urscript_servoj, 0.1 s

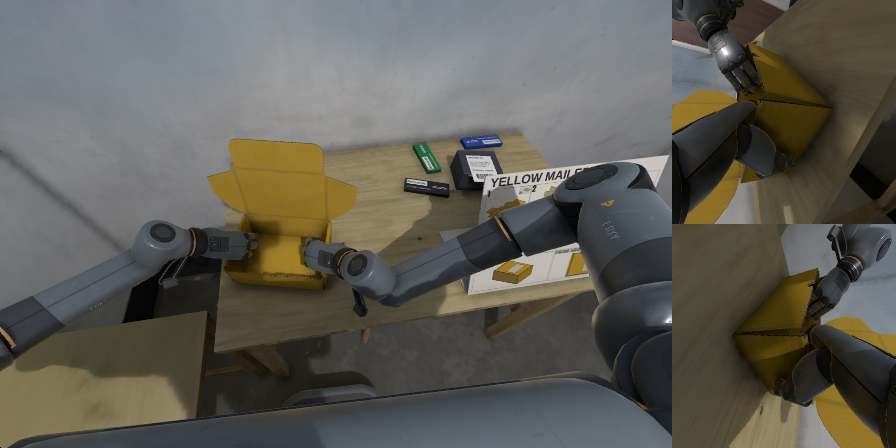R joints 63 48 -113 112 -24 -46 57, 474 -16 43, 65 -16 -74, 25 97 0, 18, tips 16 32 121, 25 66 123, 6 68 123, -14 67 121. L joints 19 63 -52 88 -59 31 51, 522 196 29, 57 -10 -82, 18 98 0, 3, tips 15 -32 124, 24 -51 123, 6 -52 123, -13 -53 120. Torso joints 698. Base. Head -6 54. Camera 121 -7 663, 58 -6 -81, -10 -99 0
servoj([1.0956, 0.8436, -1.9726, 1.9462, -0.4131, -0.8078, 0.9992]) # right
rq_move(207) # right
set_thumb([0.016, 0.032, 0.121]) # right
set_index([0.025, 0.066, 0.123]) # right
set_middle([0.006, 0.068, 0.123]) # right
set_ring([-0.014, 0.067, 0.121]) # right
servoj([0.3379, 1.1055, -0.9029, 1.5438, -1.0310, 0.5446, 0.8984]) # left
rq_move(247) # left
set_thumb([0.015, -0.032, 0.124]) # left
set_index([0.024, -0.051, 0.123]) # left
set_middle([0.006, -0.052, 0.123]) # left
set_ring([-0.013, -0.053, 0.120]) # left
set_torso([0.698])
set_base([0.000, 0.000, 0.0000])
set_head([-0.1000, 0.9487])

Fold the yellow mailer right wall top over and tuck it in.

servoj([1.0935, 0.8409, -1.9732, 1.9431, -0.4141, -0.8127, 0.9975]) # right
rq_move(246) # right
set_thumb([0.017, 0.042, 0.119]) # right
set_index([0.025, 0.058, 0.122]) # right
set_middle([0.006, 0.064, 0.123]) # right
set_ring([-0.014, 0.063, 0.121]) # right
servoj([0.3373, 1.0989, -0.9038, 1.5345, -1.0283, 0.5489, 0.8927]) # left
rq_move(255) # left
set_thumb([0.023, -0.070, 0.106]) # left
set_index([0.023, -0.033, 0.113]) # left
set_middle([0.006, -0.045, 0.119]) # left
set_ring([-0.013, -0.048, 0.118]) # left
